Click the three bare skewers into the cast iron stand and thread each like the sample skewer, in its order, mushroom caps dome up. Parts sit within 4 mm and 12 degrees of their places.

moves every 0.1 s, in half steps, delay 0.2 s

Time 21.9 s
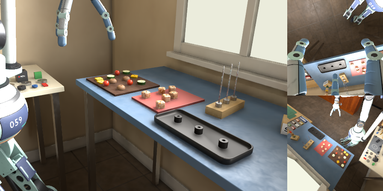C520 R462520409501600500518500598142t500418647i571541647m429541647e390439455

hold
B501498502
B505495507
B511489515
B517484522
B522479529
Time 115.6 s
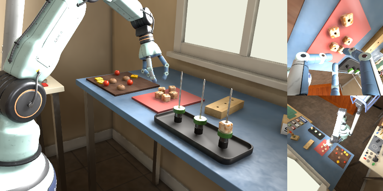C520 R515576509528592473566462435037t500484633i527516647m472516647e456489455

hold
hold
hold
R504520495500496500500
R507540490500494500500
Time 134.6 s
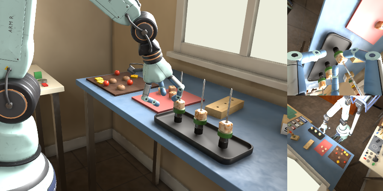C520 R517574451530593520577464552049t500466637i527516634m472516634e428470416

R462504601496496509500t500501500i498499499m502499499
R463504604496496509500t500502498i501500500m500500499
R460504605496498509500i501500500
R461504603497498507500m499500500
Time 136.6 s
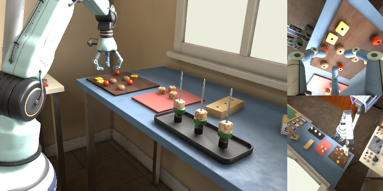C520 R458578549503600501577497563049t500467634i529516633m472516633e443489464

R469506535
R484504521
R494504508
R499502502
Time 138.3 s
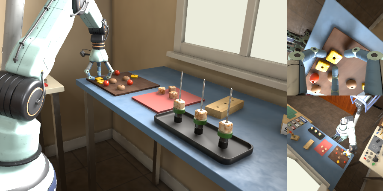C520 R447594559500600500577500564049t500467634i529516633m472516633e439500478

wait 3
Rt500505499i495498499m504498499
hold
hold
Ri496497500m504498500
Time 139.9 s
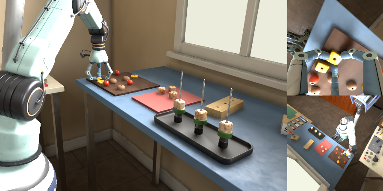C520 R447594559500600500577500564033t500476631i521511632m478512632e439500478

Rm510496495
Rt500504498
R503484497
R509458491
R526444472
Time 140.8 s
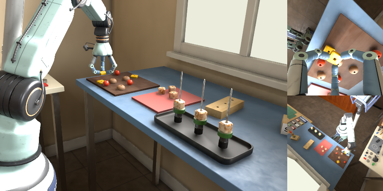C520 R455583550500600501577500564032t500476631i521511632m478512632e441493471

R571466420
R570466422t500504499i490497495m510497495
R572468421
R572468421498502499500
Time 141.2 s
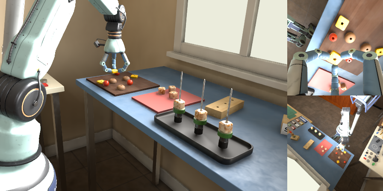C520 R473575530499600500578500563032t500476632i521511632m478512632e446484453

R572468421m510497494
R572468422
R572468422
R572468421498502499500
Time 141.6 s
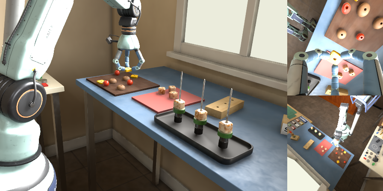C520 R489568513499600500578500562032t500477632i521511632m478512632e448479441

R572466421
R571466420i489498494
R570468422t500503498
R572468422498502499500m511497494
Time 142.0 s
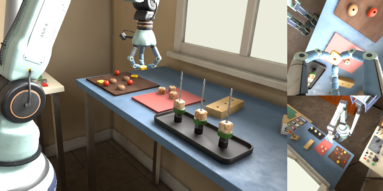C520 R505561495499600500579500562032t500477632i521511632m478512632e448477433

R573468423
R572468422
R572468422
R572470421500502500500
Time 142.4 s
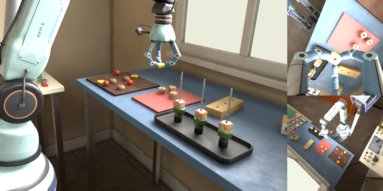C520 R521554478499600500579500561032t500477632i521512632m478512632e450477429

R571472418
R568476416
R563478412
R560484409498502499500t500502499
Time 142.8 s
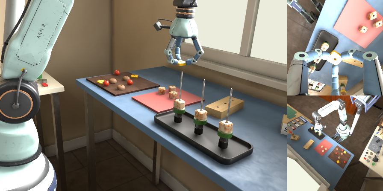C520 R534548462499600501580500561032t500477632i521512632m478512632e455479428

R557490405
R554496403
R551498400498502499500
R549500399
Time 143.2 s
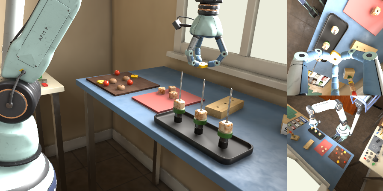C520 R549545439499600501580500560032t500477632i521511632m478512632e464483423

R548502401
R545504408
R540508424i489498494
R532510447
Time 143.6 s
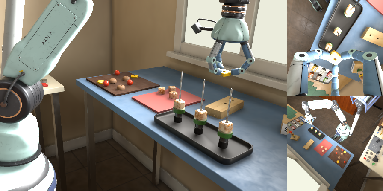C520 R560545418499600501580500559032t500477632i521511632m478512632e474489417

R520510470
R511506485
hold
hold
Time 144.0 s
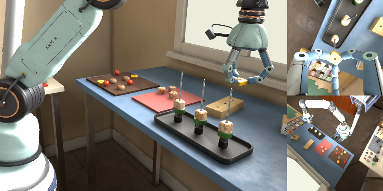C520 R565547409499600500581501559032t500477632i521511632m478512632e479493414

hold
Ri488498494
Rt500501500
hold
hold
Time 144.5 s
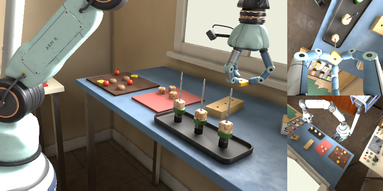C520 R565547409499600500581501559032t500477632i521512632m478512632e479493414

R484504506500496500500m512498494
R470510513500490500500
R475514511
R489518504500496500500
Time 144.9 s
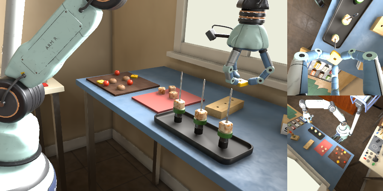C520 R563547410499600500579501561032t500477632i521511632m478512632e475490415

R497522501
R499524502501500498500
R498530499505500493500
R496536498512500488500
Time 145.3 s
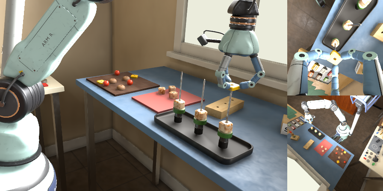C520 R560552411500600500577500564032t500477632i521511632m478512632e473489415

R496538498518500479500
R496538498523500473500
R495538498525500469500m511497494
R494538499525500469500
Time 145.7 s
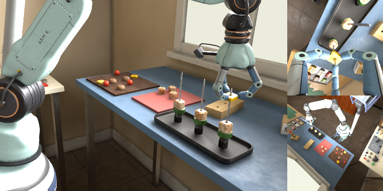C520 R560559411511599510576485563032t500477632i520512632m478513632e467484413

R496538500524500471500
R496540498522502475500i491498495
R497540497514502484500
R497540497
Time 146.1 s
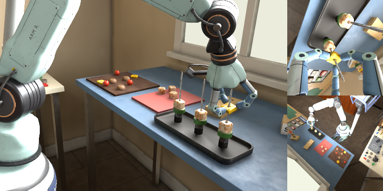C520 R561567412532591527570458558032t500476632i518513631m478515632e460480412

R497526497501500498500i493497496
R498510499t500504499i493496496m514493492
Ri500499501m512491492
Ri502500503m511490493
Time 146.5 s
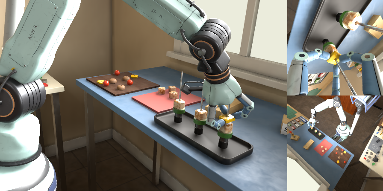C520 R561574411537588531568452555027t500477632i511511627m480516632e462481411

Ri502500502m507493495
Rt500501499i501500500m503498498
Rt500499500m499501500
Rt500496500i502502499m498502500
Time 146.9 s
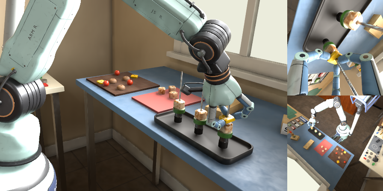C520 R561574411537588531568452555026t500478632i511511628m480516632e462481411

Rt500494501i504503500m496503500
Rt500491501i513506504m491503504
Ri514504505m493500502
Ri512503505m496498501
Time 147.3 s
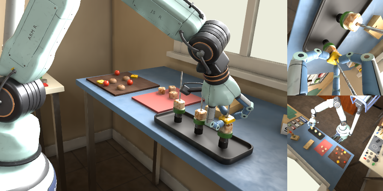C520 R560574411537588531568452555032t500474632i512512627m478518632e461481411

Ri507501503m500498499
hold
Rm500499499
hold
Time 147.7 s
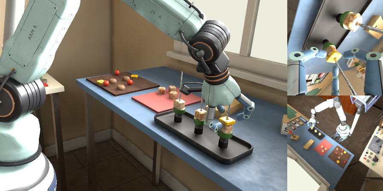C520 R560574411537588531568452555049t500467633i527516633m472517634e461481411

hold
R486480487i501500500
R471456476
R459440469
R460430467
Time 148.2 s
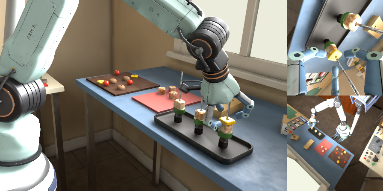C520 R557569409537588531568452555049t500468633i528516633m472516633e458479411

R475416478
R491406491
R500404500
R502412501
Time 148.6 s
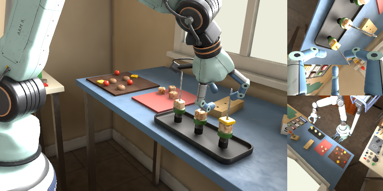C520 R551551404537588531568452555049t500468633i528516633m472516633e449475413

R502432501
R500456500
R500480500
hold
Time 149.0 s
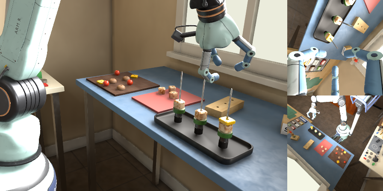C520 R552537404537588530568452556049t500468633i528516633m472516633e447474413

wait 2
R500500500
B500502503
B500509512
B501517524
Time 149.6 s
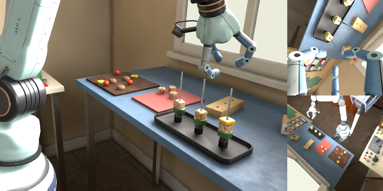C520 R552535405537588531568452556049t500468633i528516633m472516633e446474414

B502524534
B502527539
B501527539
B501524534
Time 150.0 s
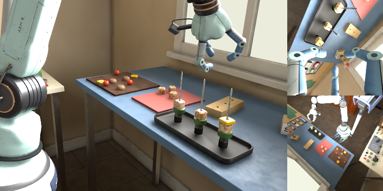C520 R550535426534588534562452562049t500468633i528516633m472516633e444474425

B501517525
B501508512
hold
hold
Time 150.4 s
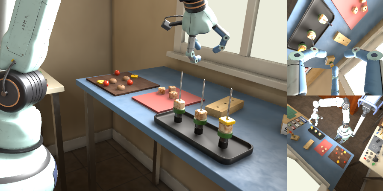C520 R547535443531588536557452566049t500468633i528516633m472516633e442474433

hold
hold
hold
hold
R500492500e498492499
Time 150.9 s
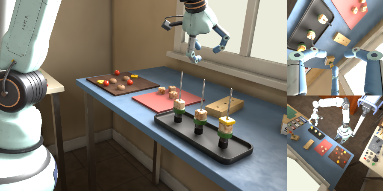C520 R547535443531588537557452566049t500468633i528516633m472516633e442474434

R500476500e498478499
R500462500e498464496
R500456500e499458497
R500460500e499458497
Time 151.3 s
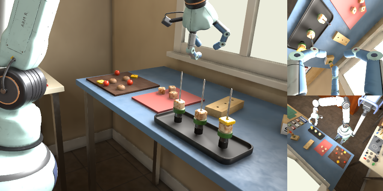C520 R547531443531588537557452566049t500468633i528516633m472516633e442472433

R502470501e501466498
hold
hold
hold
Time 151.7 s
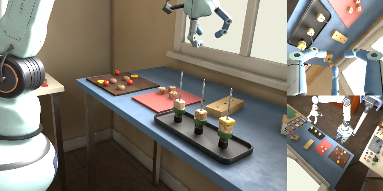C520 R547524443531588536557452566049t500468633i528516633m472516633e442463433

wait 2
E499500
E489500
E473500
E465500
